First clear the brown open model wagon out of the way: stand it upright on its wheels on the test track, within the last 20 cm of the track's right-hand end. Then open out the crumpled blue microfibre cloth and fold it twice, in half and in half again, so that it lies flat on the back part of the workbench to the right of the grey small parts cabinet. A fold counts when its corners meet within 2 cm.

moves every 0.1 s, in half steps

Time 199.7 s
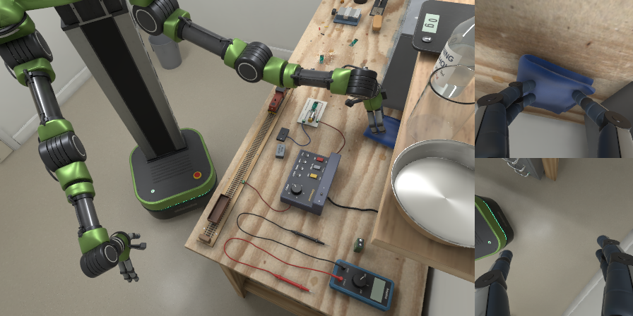C556 R380760327500600500507500400126t500425646i512574647m488574647e347677384 L599716420540589478534508594056t500537645i512464647m488464647e494669457

hold
L494498502
hold
hold
hold
L496470501
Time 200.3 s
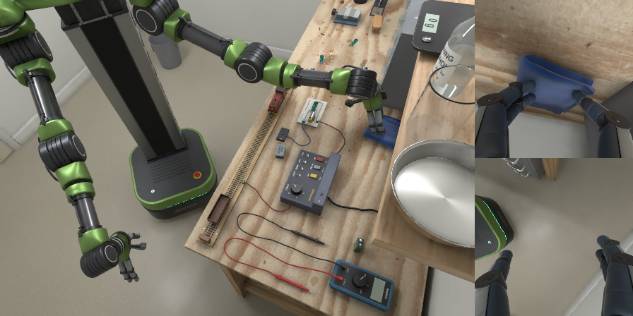C556 R380760327500600500507500400126t500425646i512574647m488574647e347677384 L599716420540589478534508594056t500537645i512464647m488464647e494669457

L494446502
L488424510501504502500
L478422521505506506500
L464420538510510512500
L451422550514514517500
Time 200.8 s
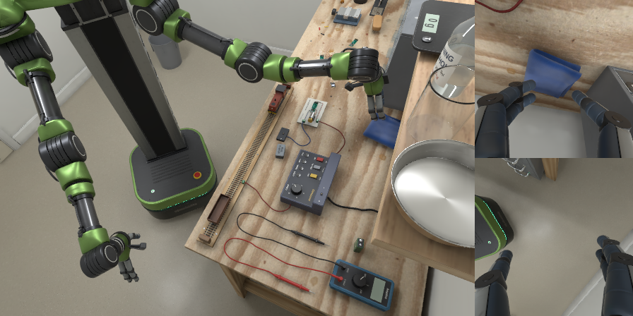C556 R380760327500600500507500400126t500425646i512574647m488574647e347677384 L595700424535591480537506593056t500537645i512464647m488464647e494670458

L437430562520518520500
L432442568521520522500
L431458570521520524500
L434470564518518521500
L449482548513512515500
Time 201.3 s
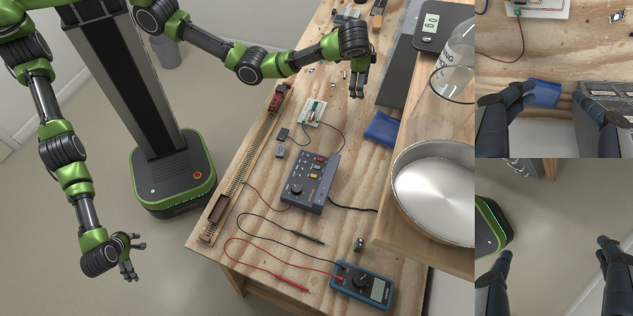C556 R380760327500600500507500400126t500425646i512574647m488574647e347677384 L580690439518598489550500587056t500537645i512464647m488464647e493676462

L468488530
L483494514
hold
hold
hold
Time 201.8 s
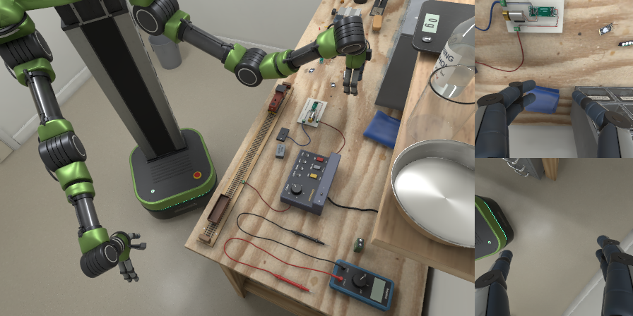C556 R380760327500600500507500400126t500425646i512574647m488574647e347677384 L577689441515598491551500586056t500537645i512464647m488464647e493679463

hold
hold
hold
L498496501
hold
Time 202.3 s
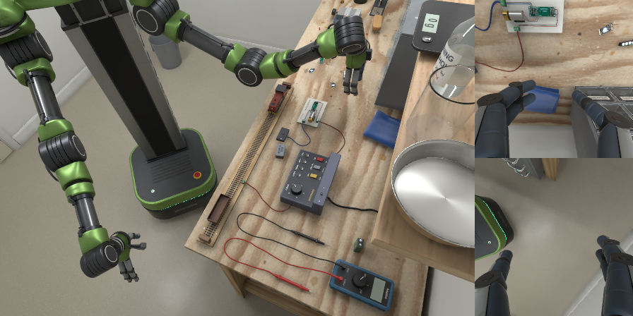C556 R380760327500600500507500400126t500425646i512574647m488574647e347677384 L577689441515598491551500586056t500537645i512464647m488464647e493679463

hold
L498498501
hold
hold
hold
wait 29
done
